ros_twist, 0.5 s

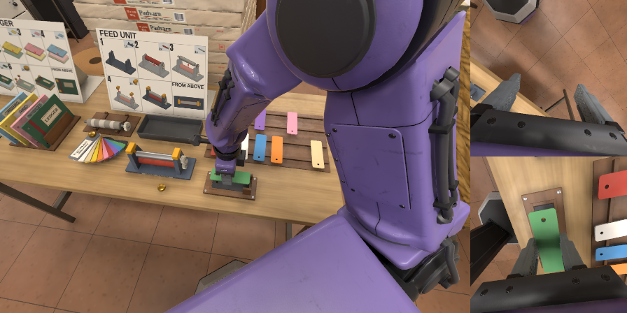R 388 -150 76, 0 0 -100, 82 -57 0, 39. L 371 416 253, 0 0 -100, 0 100 0, 94. Base. Head -27 56. Camera 113 -32 617, 50 -25 -83, -45 -89 0

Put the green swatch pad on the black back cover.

right_twist: {linear: {x: -0.002, y: 0.000, z: -0.017}, angular: {x: 0.00, y: 0.00, z: 0.00}}
right_gripper: {position: 0.034}
left_twist: {linear: {x: 0.000, y: 0.000, z: 0.000}, angular: {x: 0.00, y: 0.00, z: 0.00}}
left_gripper: {position: 0.094}
cmd_vel: {linear: {x: 0.000, y: 0.000}, angular: {z: 0.000}}
head: {pan: 0.00, tilt: 0.00}
